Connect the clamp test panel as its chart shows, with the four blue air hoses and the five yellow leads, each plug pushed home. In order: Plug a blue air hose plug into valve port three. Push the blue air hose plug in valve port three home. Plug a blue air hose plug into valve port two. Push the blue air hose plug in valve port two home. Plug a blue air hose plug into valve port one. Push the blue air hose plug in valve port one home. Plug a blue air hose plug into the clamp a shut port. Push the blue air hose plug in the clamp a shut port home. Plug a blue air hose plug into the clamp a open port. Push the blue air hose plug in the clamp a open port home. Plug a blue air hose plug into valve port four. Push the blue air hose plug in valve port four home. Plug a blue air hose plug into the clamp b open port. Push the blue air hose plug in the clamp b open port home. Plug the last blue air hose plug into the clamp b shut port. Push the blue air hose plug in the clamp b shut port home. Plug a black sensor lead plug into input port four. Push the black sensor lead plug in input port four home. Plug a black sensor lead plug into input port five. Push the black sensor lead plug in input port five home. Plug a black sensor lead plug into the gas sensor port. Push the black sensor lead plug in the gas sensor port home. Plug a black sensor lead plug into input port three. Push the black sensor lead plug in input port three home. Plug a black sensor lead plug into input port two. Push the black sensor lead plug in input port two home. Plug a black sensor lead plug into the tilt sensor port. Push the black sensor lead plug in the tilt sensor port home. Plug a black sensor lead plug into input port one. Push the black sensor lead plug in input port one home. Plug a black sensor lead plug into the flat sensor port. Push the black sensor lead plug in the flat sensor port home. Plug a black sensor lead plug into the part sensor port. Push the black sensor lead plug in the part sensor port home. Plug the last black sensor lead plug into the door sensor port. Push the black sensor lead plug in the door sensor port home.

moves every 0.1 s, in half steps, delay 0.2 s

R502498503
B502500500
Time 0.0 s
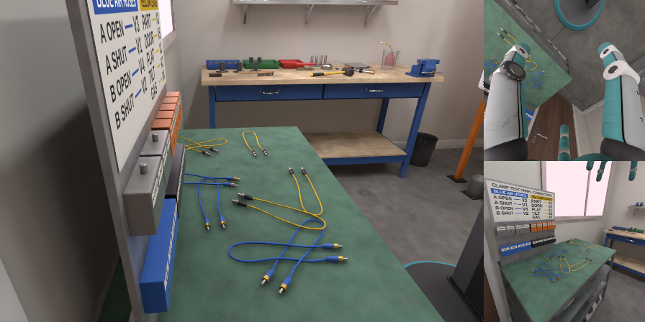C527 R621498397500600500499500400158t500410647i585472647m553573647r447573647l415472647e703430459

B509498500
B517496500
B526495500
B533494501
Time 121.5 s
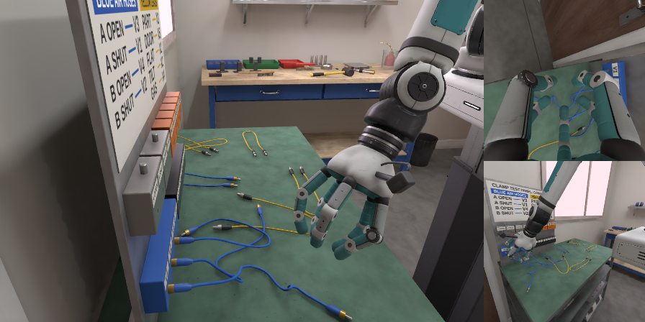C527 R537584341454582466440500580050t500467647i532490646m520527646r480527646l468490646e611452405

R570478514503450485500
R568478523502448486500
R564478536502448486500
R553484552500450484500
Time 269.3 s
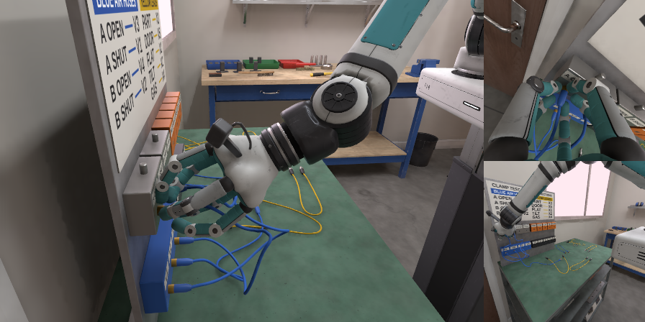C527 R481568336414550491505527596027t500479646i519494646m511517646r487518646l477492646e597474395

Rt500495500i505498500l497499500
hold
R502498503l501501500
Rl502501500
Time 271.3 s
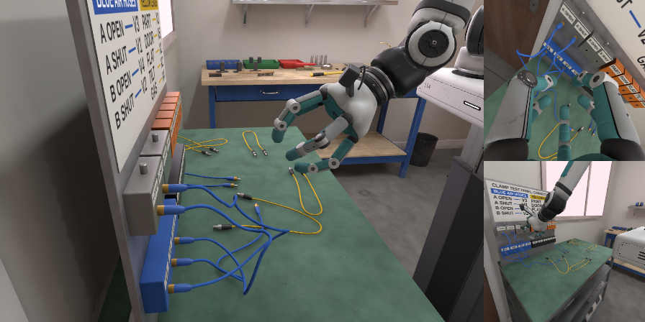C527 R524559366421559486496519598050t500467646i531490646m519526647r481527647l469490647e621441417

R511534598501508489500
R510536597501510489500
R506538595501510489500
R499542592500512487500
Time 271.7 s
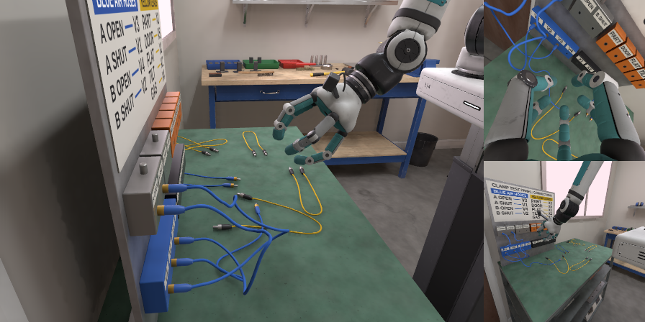C527 R527567390426566490503518598050t500467646i531490646m519526647r481527647l469490647e619439424

R492546590499512488500
R484550586499512488500
R480554584499514488500
R473556579497514490500
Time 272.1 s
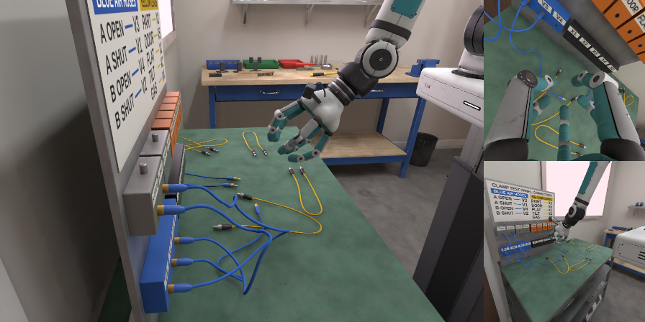C527 R527577410431573495512518598050t500467646i531490646m519526647r481527647l469490647e613441430

R468558579498512491500
R466560580498512491500
R468558579498512491500
R469558577499512493500
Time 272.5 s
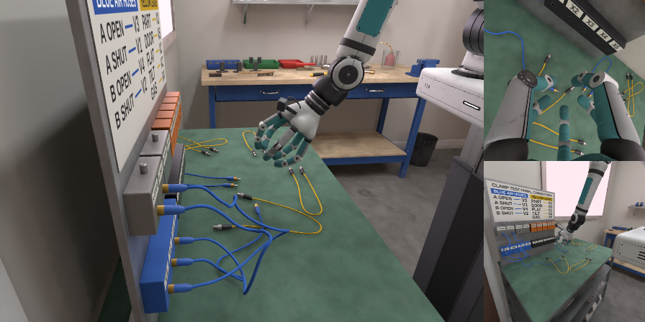C527 R521590427437578500523518596050t500467646i531490646m519526647r481527647l469490647e601448435

R470558575499512496500
R468560573499512496500
R468558573499512496500
R472552568499510498500
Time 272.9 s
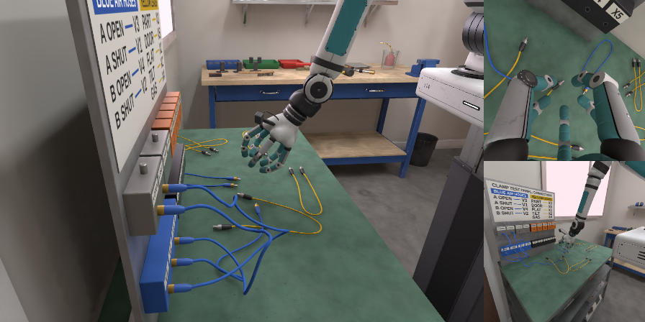C527 R513603444442581505532517593050t500467646i531490646m519526647r481527647l469490647e589458443

R477544558500508500500
R488526537500506500500
R498510517
R501500504
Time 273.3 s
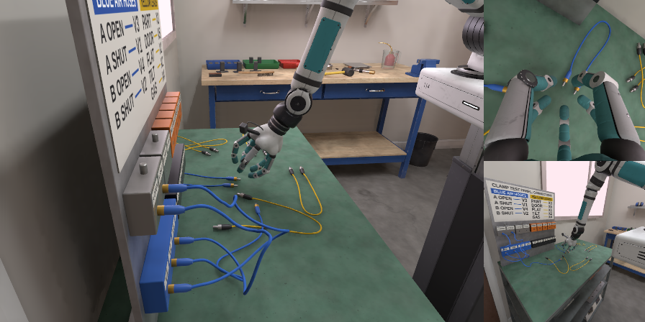C527 R506616458445583508540517590050t500467646i531490646m519526647r481527647l469490647e581469451

hold
hold
hold
hold
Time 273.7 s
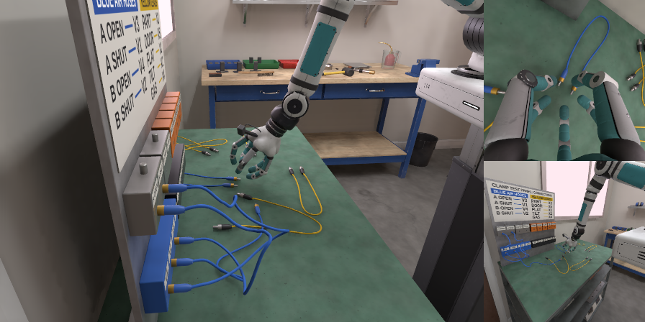C527 R506617460445583509541517590050t500467646i531490646m519526647r481527647l469490647e580471452

R471516502500496500500
R442532507500492500500
R441540508500492500500
R455534507
R474528505500498500500
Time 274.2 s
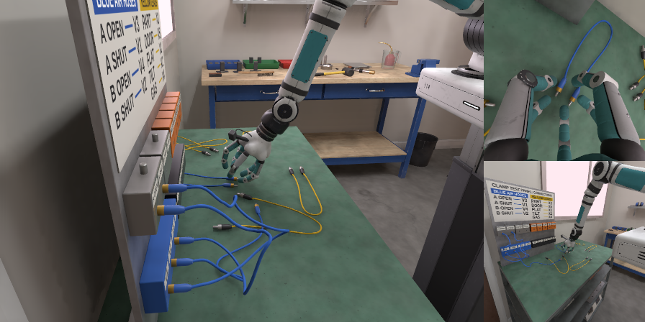C527 R497622461445583507537517591050t500467646i531490646m519526647r481527647l469490647e577476453

R485524504t500501500i499501500m498498500r501498500l502501500
R494518502t500505500i495502500m496495499r503495500l505502500
R500512503t500508500i492503500m494492500r505493500l508503500
R502506503t500510500i490503500m494491500r507491500l510503500
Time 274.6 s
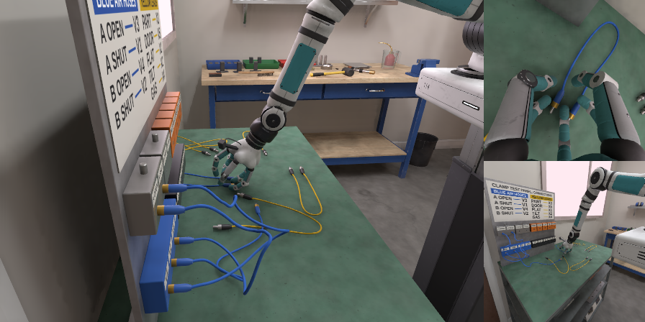C527 R492629462445583506536517592048t500467646i531490646m518526647r481526647l469490647e573485454

R502506503t500511500i489503500m493490500r507491500l511503500
R501504502t500511501i488504500m493490500r507490500l512504500
R501502502t500511500i490503500m496495499r501497500l503501500
Rt500505500i495502499m497495499r498501499l497501499
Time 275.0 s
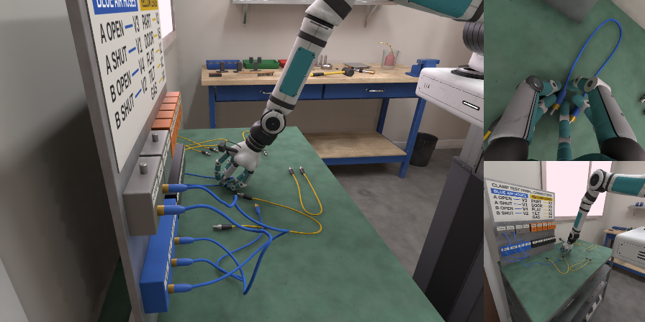C527 R492630462445583506536517592025t500479647i520493647m511516647r488517647l480492647e572487454

Rm499498499r500496498l501503498
Rt500504497i493502495m495493496r505489495l511506495
R503496500t500511493i484505490m490486489r512481489l521509490
R503480500t500518487i475508481m484478480r517473480l529512480
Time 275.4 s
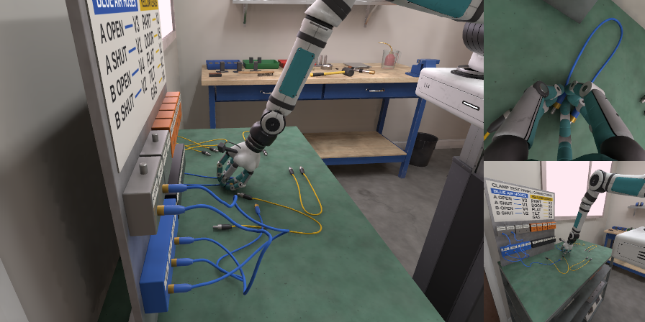C527 R491631462445583506536517592015t500486647i513496646m508511646r490516647l482492646e572488454

R500464500t500519486i473509478m484477477r516471476l530515476
R500458500i475508479m485478479r515473477l527515477
R502462499i474509479m484478478r515473476l528516476
R503476500
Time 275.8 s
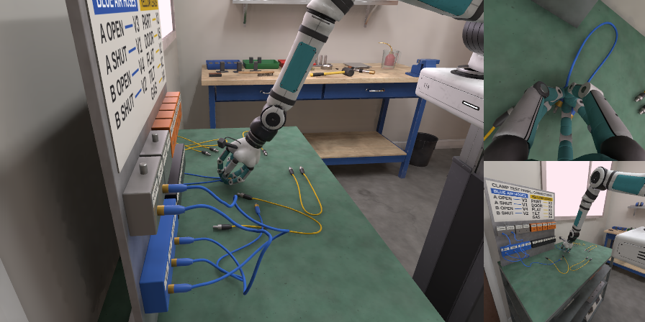C527 R491626462445583506536517592003t500491643i508497643m504506643r496512645l489491645e573484454

R503492500t500517487i474509478r515472475
Rt500515490i477508481m486480481r514474479l525515479
Rt500511493i481506486m489484486r511478484l521513484
Rt500507496i486504491m492488491r508483489l516511489
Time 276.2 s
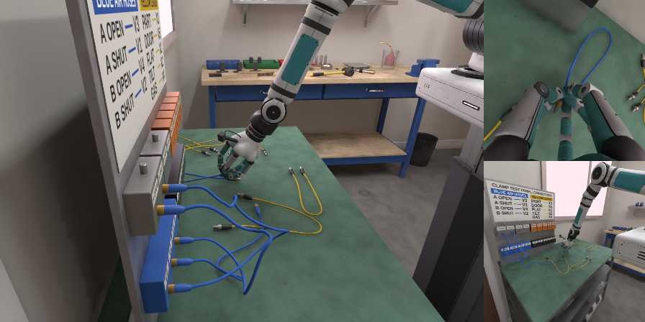C527 R491622462445583506536517592003t500492643i508497643m504506643r496512645l489491645e575480453

R505498503498502501500t500504498i492503495m495493495r504487493l511509493
R521498507494514502500t500500501i497501498m499497498r501492496l505507496
R534498511487526503500i497501499m499498499r501492497l505507497
R540498512485532504500
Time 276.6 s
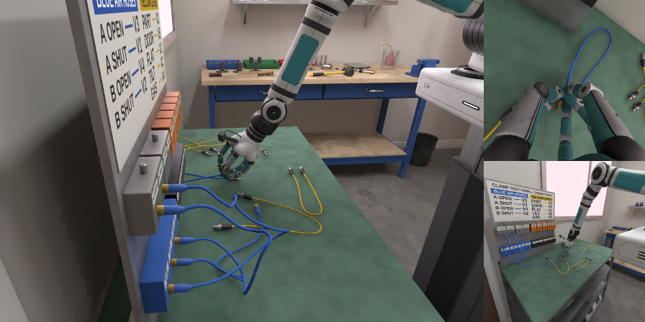C527 R492622462445583507538518591005t500490644i509497644m504506644r495513646l489491645e575480453

R538500513487534505500t500502498i495502497m497496498r502490495l507507496
R534500511489534506500t500504498i493503497m496495497r503489495l509507495
R534500511494534505500t500505497i492503495m496494496r504487493l510508494
R534502511497534505500i491503495m495493495r505487493l511508493
